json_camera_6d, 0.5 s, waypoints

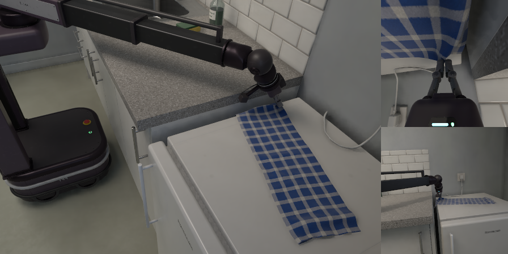R 291 -80 983, 49 54 69, -23 -68 70, 2. Camera 1473, 3 -75 -66
{"arm": {"position": [0.291, -0.080, 0.983], "rotation": [-0.842, 0.499, 0.206, -0.234, -0.680, 0.695], "gripper": 0.002}}

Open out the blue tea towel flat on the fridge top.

{"arm": {"position": [0.248, -0.094, 0.922], "rotation": [-0.586, 0.717, 0.378, -0.339, -0.641, 0.689], "gripper": 0.005}}
